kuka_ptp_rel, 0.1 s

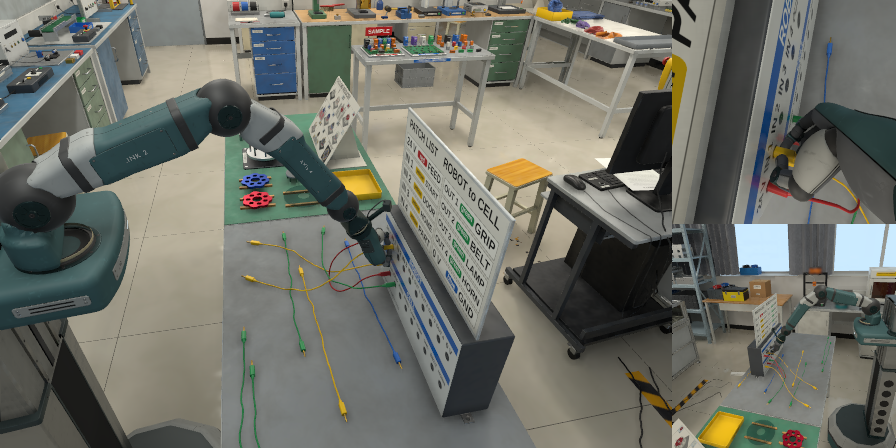R joints -8 66 79 4 134, 764 108 160, 71 53 -47, -8 -59 -80, 2, tips 16 34 107, 18 57 109, 7 45 63. Torso joints 822. Base. Camera 354 -718 889, 24 78 -58, 96 -29 1

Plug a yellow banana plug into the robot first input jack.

PTP_REL {A1 0.08, A2 0.12, A3 -0.10, A4 0.00, A5 -0.07}
GRIP(3.0)
SET_thumb({thumb_x -0.4, thumb_y -4.5, thumb_z 1.5})
SET_index({index_x -0.4, index_y 4.0, index_z 1.5})
